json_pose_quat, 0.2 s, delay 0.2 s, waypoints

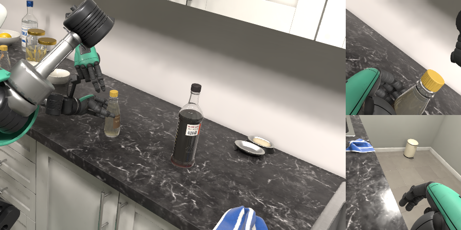R 427 -157 226, 26 -24 -93, -68 -73 0, 58, tips 15 10 124, 24 83 125, 6 83 125, -10 40 66, -22 39 60. L 516 -138 93, 65 -66 -37, -72 -70 0, 42, tips 16 -16 124, 21 -72 126, 4 -75 125, -12 -72 121, -28 -68 109. Camera -452 -1014 706, 77 49 -41, 59 -80 15
{"right": {"position": [0.427, -0.157, 0.226], "rotation": [0.066, 0.915, -0.361, 0.168], "gripper": 0.058, "thumb": [0.015, 0.010, 0.124], "index": [0.024, 0.083, 0.125], "middle": [0.006, 0.083, 0.125], "ring": [-0.010, 0.040, 0.066], "little": [-0.022, 0.039, 0.060]}, "left": {"position": [0.516, -0.138, 0.093], "rotation": [0.217, 0.763, -0.323, 0.516], "gripper": 0.042, "thumb": [0.016, -0.016, 0.124], "index": [0.021, -0.072, 0.126], "middle": [0.004, -0.075, 0.125], "ring": [-0.012, -0.072, 0.121], "little": [-0.028, -0.068, 0.109]}}

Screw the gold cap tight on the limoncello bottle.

{"right": {"rotation": [0.066, 0.917, -0.354, 0.170], "gripper": 0.059, "thumb": [0.014, 0.010, 0.124], "middle": [0.006, 0.084, 0.125], "little": [-0.022, 0.039, 0.058]}, "left": {"position": [0.514, -0.136, 0.091], "rotation": [0.217, 0.765, -0.322, 0.514], "gripper": 0.048, "thumb": [0.016, -0.014, 0.124], "index": [0.022, -0.076, 0.126], "middle": [0.004, -0.078, 0.126], "ring": [-0.012, -0.075, 0.121], "little": [-0.028, -0.072, 0.109]}}
